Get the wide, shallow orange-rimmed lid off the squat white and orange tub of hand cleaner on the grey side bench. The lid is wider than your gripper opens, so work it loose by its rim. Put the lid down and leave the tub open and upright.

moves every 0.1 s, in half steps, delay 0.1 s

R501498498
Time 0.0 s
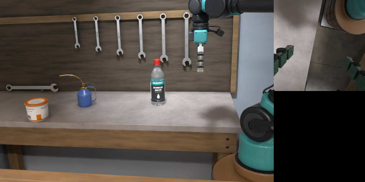C517 R561577570500600500483500402116

R484500503501500503500
R462502509503502505500
R436502516501504509500
R416504522503504511500
R404506524504504514500
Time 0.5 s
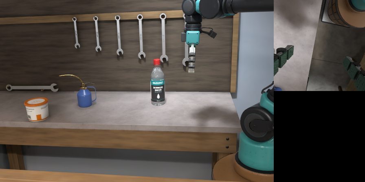C517 R550578573496600501481500402116

R398504524505504516500
R398504524505504516500
R398504524504504514500
R398506524503504516500
R398506524505504516500
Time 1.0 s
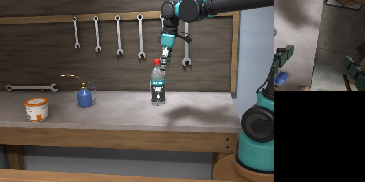C517 R522580580484599506477502403116

R398504524505504516500
R398504524505504516500
R398504524505504516500
R398504524505504516500
R398504524503504516500
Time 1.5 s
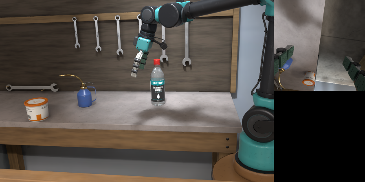C517 R493582587471595511472503404116

R399504527503504516500
R399504527505504516500
R398504524505504516500
R398504524505506516500
R398504524505506516500
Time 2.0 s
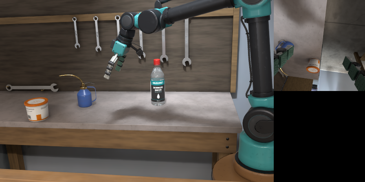C517 R465584594459590516468502405116

R400506525506504514500
R399506527506504514500
R399506527505504516500
R400508525505504516500
R400510525505504516500
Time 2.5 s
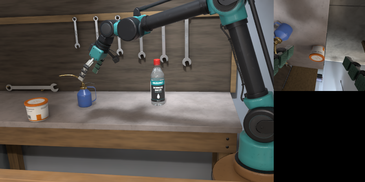C517 R436587601449583522463502407116

R400510525505504516500
R401512527506504514500
R401514527506506514500
R401518527505504516500
R403522528506504514500
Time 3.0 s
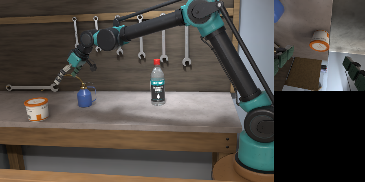C517 R408592608440575528459501409116

R411526531503504509500
R418532529
R433536525
R452534518
R476522511
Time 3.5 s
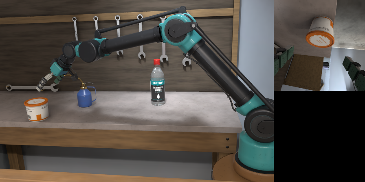C517 R386602616437572530457500410116

R492508504
hold
hold
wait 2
R503494499
R503490497
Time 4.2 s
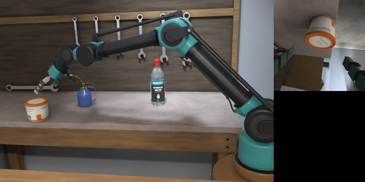C517 R383604617436571530457500410116

hold
hold
R491512503
R476530509
R469542511
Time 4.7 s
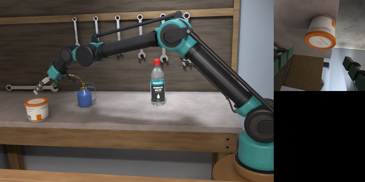C517 R382606618436571530457500410116

R469542513
R469538513
R472534510
R477528507
R483520507
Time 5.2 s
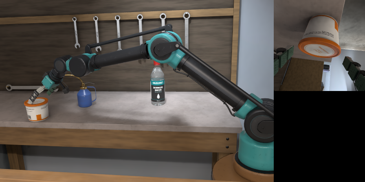C517 R373618621436571530457500410116

R487512507
R491506503
hold
hold
hold
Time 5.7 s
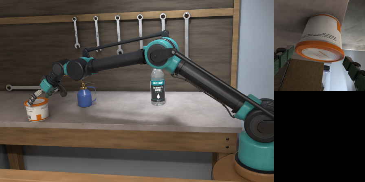C517 R370621623436571530457500410116

R501498498
R500498500502500501460
R503496499502500501460
R503494497500500500460
hold
R501496498500500500460
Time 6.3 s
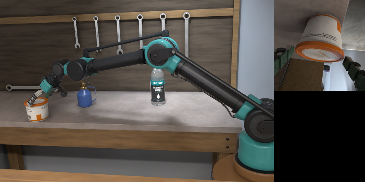C517 R370621623436571530457500410115

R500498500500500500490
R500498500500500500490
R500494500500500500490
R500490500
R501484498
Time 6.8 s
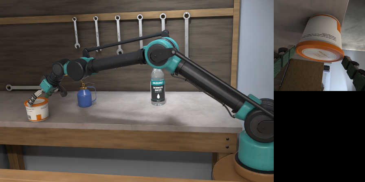C517 R370621623436571530457500410112

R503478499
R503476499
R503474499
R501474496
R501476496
